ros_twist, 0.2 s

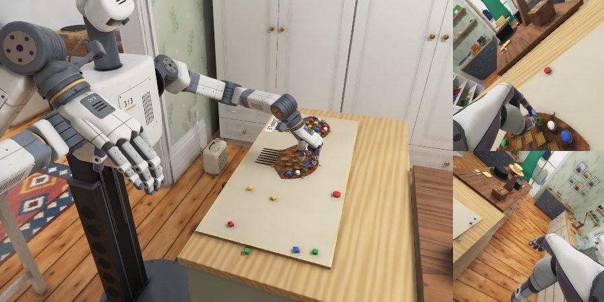R 400 -400 442, 0 0 -100, 100 0 0, 96, tips 15 -12 123, 21 106 124, 4 106 125, -13 107 122, -28 104 102. L 587 313 61, 0 0 -100, -100 1 0, 3, tips 15 -33 124, 16 -58 125, 7 -45 63, -10 -43 56, -22 -42 51. Base. Camera 738 -768 759, -34 78 -52, 92 38 -4

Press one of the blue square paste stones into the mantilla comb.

right_twist: {linear: {x: 0.000, y: 0.000, z: 0.000}, angular: {x: 0.00, y: 0.00, z: 0.00}}
right_gripper: {position: 0.096}
right_thumb: {thumb_x: 0.000, thumb_y: 0.000, thumb_z: 0.000}
right_index: {index_x: 0.000, index_y: 0.000, index_z: 0.000}
right_middle: {middle_x: 0.000, middle_y: 0.000, middle_z: 0.000}
right_ring: {ring_x: 0.000, ring_y: 0.000, ring_z: 0.000}
right_little: {little_x: 0.000, little_y: 0.000, little_z: 0.000}
left_twist: {linear: {x: -0.064, y: 0.177, z: -0.011}, angular: {x: 0.00, y: 0.00, z: 0.00}}
left_gripper: {position: 0.000}
left_thumb: {thumb_x: 0.000, thumb_y: 0.000, thumb_z: 0.000}
left_index: {index_x: 0.000, index_y: 0.000, index_z: 0.000}
left_middle: {middle_x: 0.000, middle_y: 0.000, middle_z: 0.000}
left_ring: {ring_x: 0.000, ring_y: 0.000, ring_z: 0.000}
left_little: {little_x: 0.000, little_y: 0.000, little_z: 0.000}
cmd_vel: {linear: {x: 0.000, y: 0.000}, angular: {z: 0.00}}
